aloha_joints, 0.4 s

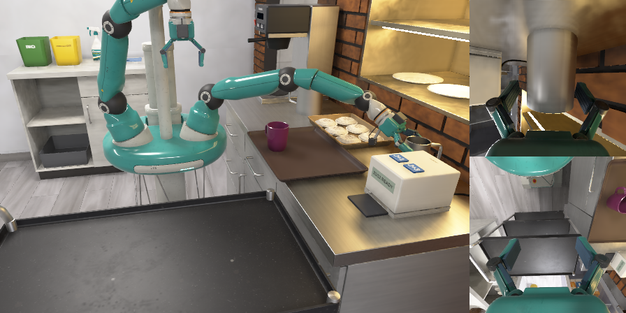R joints -52 33 55 -13 107 50, 365 68 320, 0 0 -100, 0 100 0, 96. L joints 50 50 40 32 22 -52, 594 786 73, 74 44 -50, -51 86 0, 96. Torso joints 514. Camera 1465 -13 535, -88 20 -43, 22 98 0
[0.881, 0.880, 0.693, 0.563, 0.383, -0.915, 1.00, -0.912, 0.581, 0.961, -0.221, 1.873, 0.875, 1.00, 0.514]

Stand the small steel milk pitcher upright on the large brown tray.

[0.878, 0.876, 0.701, 0.549, 0.373, -0.897, 0.62, -0.911, 0.581, 0.961, -0.221, 1.874, 0.874, 1.00, 0.514]
